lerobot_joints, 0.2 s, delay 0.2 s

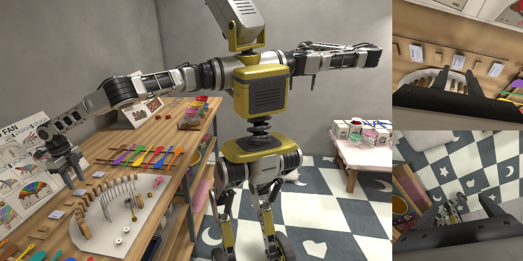R joints 96 105 -90 128 -88 95 -120, 266 -421 166, 0 0 -100, -60 -80 0, 95. L joints 79 126 -112 64 -71 73 -7, -42 705 62, -6 -11 -99, 87 -49 0, 40. Torso joints 381. Base. Camera -824 396 552, 89 -17 -43, -23 -97 -9
{"right_j1.pos": 95.6, "right_j2.pos": 104.8, "right_j3.pos": -90.1, "right_j4.pos": 128.1, "right_j5.pos": -88.2, "right_j6.pos": 95.0, "right_j7.pos": -119.9, "right_grip.pos": 86, "left_j1.pos": 79.2, "left_j2.pos": 126.4, "left_j3.pos": -111.6, "left_j4.pos": 63.8, "left_j5.pos": -70.5, "left_j6.pos": 73.4, "left_j7.pos": -7.3, "left_grip.pos": 36, "t1.pos": 380.9, "forward.pos": 0.0, "left.pos": 0.0, "turn_left.pos": 0.0}

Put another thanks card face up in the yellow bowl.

{"right_j1.pos": 95.7, "right_j2.pos": 104.8, "right_j3.pos": -90.0, "right_j4.pos": 128.0, "right_j5.pos": -88.0, "right_j6.pos": 95.2, "right_j7.pos": -119.9, "right_grip.pos": 86, "left_j1.pos": 85.1, "left_j2.pos": 124.7, "left_j3.pos": -118.5, "left_j4.pos": 61.2, "left_j5.pos": -71.4, "left_j6.pos": 70.4, "left_j7.pos": -7.9, "left_grip.pos": 36, "t1.pos": 379.6, "forward.pos": 0.0, "left.pos": 0.0, "turn_left.pos": 0.0}
